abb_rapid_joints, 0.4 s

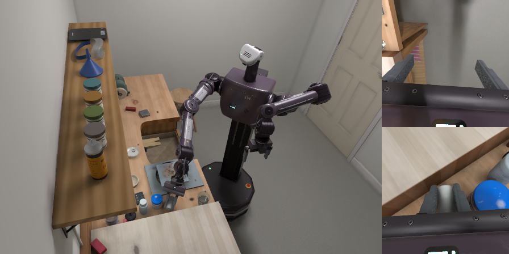R joints 88 4 -117 36 -32 -4 -63, 822 -80 50, 70 10 -70, 22 -97 9, 27. L joints 153 33 -139 108 -69 44 -168, 460 214 256, 0 0 -100, -67 74 0, 110. Torso joints 754. Camera 1480 306 1277, -68 -32 -66, -47 88 7
T_ROB_R: MoveAbsJ [87.7,4.1,-117.2,35.8,-31.8,-3.9,-63.3], vmax, fine, tool0;
T_ROB_R: g_MoveTo 27.2;
T_ROB_L: MoveAbsJ [152.7,33.3,-138.7,107.7,-69.4,44.3,-167.6], vmax, fine, tool0;
T_ROB_L: g_MoveTo 110.0;
Set_torso [754.3];

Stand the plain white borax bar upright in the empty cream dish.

T_ROB_R: MoveAbsJ [94.2,7.7,-114.8,45.2,-37.5,-6.3,-61.1], vmax, fine, tool0;
T_ROB_R: g_MoveTo 21.4;
T_ROB_L: MoveAbsJ [152.6,33.2,-138.7,107.6,-69.4,44.3,-167.6], vmax, fine, tool0;
